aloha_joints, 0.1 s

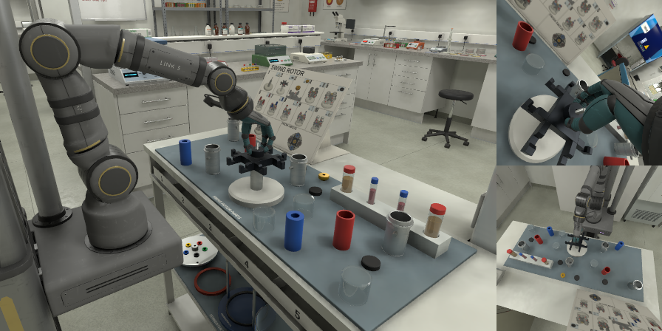R joints -1 -19 -13 129 0 33 -10, 410 -58 139, 0 -4 -100, 100 -4 0, 27, tips 13 18 104, 18 58 105, 3 59 105. Torso joints 502. Base. Camera -64 -711 462, 51 75 -42, 83 -56 1
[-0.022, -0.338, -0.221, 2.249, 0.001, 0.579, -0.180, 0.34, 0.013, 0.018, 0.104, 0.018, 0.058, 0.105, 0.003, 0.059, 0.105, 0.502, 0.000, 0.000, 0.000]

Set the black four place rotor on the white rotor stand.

[-0.022, -0.340, -0.221, 2.244, 0.000, 0.585, -0.180, 0.36, 0.013, 0.017, 0.104, 0.018, 0.059, 0.105, 0.003, 0.060, 0.105, 0.502, 0.000, 0.000, 0.000]
